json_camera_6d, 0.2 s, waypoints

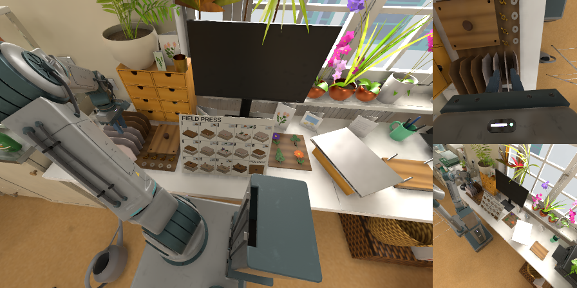R -417 -69 743, 0 61 79, -13 78 -61, 24. Base. Head -80 53. Camera 774, 0 -61 -80
{"arm": {"position": [-0.417, -0.069, 0.743], "rotation": [0.991, 0.103, -0.083, -0.132, 0.784, -0.606], "gripper": 0.024}, "base": [0.000, 0.000, 0.000], "head": [-1.400, 0.919]}

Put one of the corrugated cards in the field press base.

{"arm": {"position": [-0.452, -0.107, 0.784], "rotation": [0.993, 0.090, -0.071, -0.115, 0.791, -0.601], "gripper": 0.024}, "base": [0.000, 0.000, -0.001], "head": [-1.400, 0.919]}
